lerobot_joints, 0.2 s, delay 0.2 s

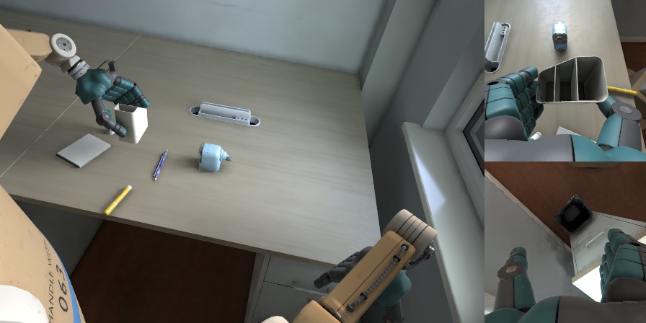R joints 52 14 55 15 -104 -83, 661 -241 839, 0 0 -100, 0 100 0, 156, tips 0 -96 181, 43 93 184, 14 93 184, -14 93 184, -43 93 184. L joints -20 86 83 135 -52 10, 432 576 911, 49 -46 -74, -69 -73 0, 101, tips 0 64 180, 43 -63 183, 14 -63 183, -14 -63 183, -43 -63 183. Torso joints 505. Camera 132 -358 1616, 48 56 -67, 82 -57 11
{"right_j1.pos": 51.5, "right_j2.pos": 13.5, "right_j3.pos": 55.3, "right_j4.pos": 15.4, "right_j5.pos": -104.2, "right_j6.pos": -82.9, "right_grip.pos": 100, "right_thumb_x.pos": 0.0, "right_thumb_y.pos": -95.8, "right_thumb_z.pos": 180.6, "right_index_x.pos": 42.7, "right_index_y.pos": 92.9, "right_index_z.pos": 183.7, "right_middle_x.pos": 14.2, "right_middle_y.pos": 92.9, "right_middle_z.pos": 183.7, "right_ring_x.pos": -14.2, "right_ring_y.pos": 92.9, "right_ring_z.pos": 183.7, "right_little_x.pos": -42.7, "right_little_y.pos": 92.9, "right_little_z.pos": 183.7, "left_j1.pos": -20.0, "left_j2.pos": 86.5, "left_j3.pos": 83.5, "left_j4.pos": 135.2, "left_j5.pos": -52.3, "left_j6.pos": 10.1, "left_grip.pos": 64, "left_thumb_x.pos": 0.0, "left_thumb_y.pos": 63.8, "left_thumb_z.pos": 180.3, "left_index_x.pos": 42.7, "left_index_y.pos": -62.7, "left_index_z.pos": 183.4, "left_middle_x.pos": 14.2, "left_middle_y.pos": -62.8, "left_middle_z.pos": 183.4, "left_ring_x.pos": -14.2, "left_ring_y.pos": -62.8, "left_ring_z.pos": 183.4, "left_little_x.pos": -42.7, "left_little_y.pos": -62.7, "left_little_z.pos": 183.4, "t1.pos": 505.1}

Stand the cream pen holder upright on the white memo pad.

{"right_j1.pos": 51.5, "right_j2.pos": 13.5, "right_j3.pos": 55.3, "right_j4.pos": 15.3, "right_j5.pos": -104.2, "right_j6.pos": -82.9, "right_grip.pos": 100, "right_thumb_x.pos": 0.0, "right_thumb_y.pos": -95.8, "right_thumb_z.pos": 180.6, "right_index_x.pos": 42.7, "right_index_y.pos": 92.8, "right_index_z.pos": 183.7, "right_middle_x.pos": 14.2, "right_middle_y.pos": 92.8, "right_middle_z.pos": 183.7, "right_ring_x.pos": -14.2, "right_ring_y.pos": 92.8, "right_ring_z.pos": 183.7, "right_little_x.pos": -42.7, "right_little_y.pos": 92.8, "right_little_z.pos": 183.7, "left_j1.pos": -23.1, "left_j2.pos": 86.4, "left_j3.pos": 74.3, "left_j4.pos": 141.1, "left_j5.pos": -63.7, "left_j6.pos": -5.9, "left_grip.pos": 55, "left_thumb_x.pos": 0.0, "left_thumb_y.pos": 43.4, "left_thumb_z.pos": 179.5, "left_index_x.pos": 42.7, "left_index_y.pos": -52.8, "left_index_z.pos": 183.6, "left_middle_x.pos": 14.2, "left_middle_y.pos": -51.8, "left_middle_z.pos": 183.6, "left_ring_x.pos": -14.2, "left_ring_y.pos": -51.8, "left_ring_z.pos": 183.6, "left_little_x.pos": -42.7, "left_little_y.pos": -52.7, "left_little_z.pos": 183.6, "t1.pos": 505.1}
